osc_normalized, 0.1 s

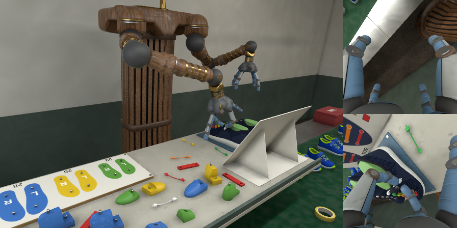R 557 48 107, 8 34 -94, -100 -1 -9, 13, tips 0 -17 163, 146 0 157, 1 16 163, -146 0 157. L 267 605 220, 0 0 -100, 0 -100 0, 195, tips 0 110 179, 110 0 179, 0 -110 179, -110 0 179. Base. Camera 1336 -947 557, -74 60 -31, 62 79 4

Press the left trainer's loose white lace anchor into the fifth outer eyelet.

[-0.001, 0.005, -0.017, 0.000, 0.000, 0.000, 0.86, 0.000, 0.000, 0.000, 0.000, 0.000, 0.000, 0.000, 0.000, 0.000, 0.000, 0.000, 0.000, 0.000, 0.000, 0.000, 0.000, 0.000, 0.000, -1.00, 0.000, 0.000, 0.000, 0.000, 0.000, 0.000, 0.000, 0.000, 0.000, 0.000, 0.000, 0.000, 0.000, 0.000, 0.000]
